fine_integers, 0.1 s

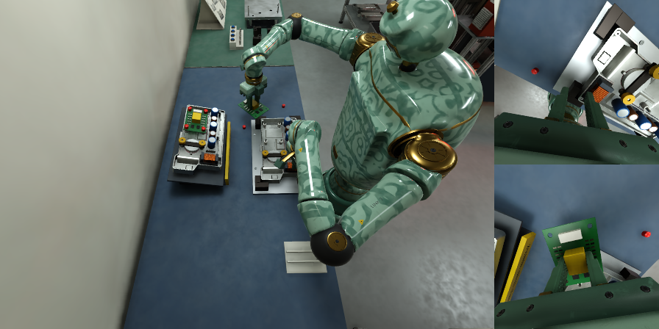R 485 -215 119, 0 0 -100, -74 -67 0, 31. L 335 131 121, -8 -4 -100, 35 -94 1, 29. Base. Camera 504 557 819, 1 -55 -84, -100 0 -1
48477,-21499,11874,28682,-12735,-39,3115,33501,13075,12107,30629,5530,-1295,2904,0,0,0

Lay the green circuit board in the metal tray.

45590,-17089,12325,26689,-16478,-187,2018,30886,17685,11945,30573,4852,-3125,2904,-10,-2,0
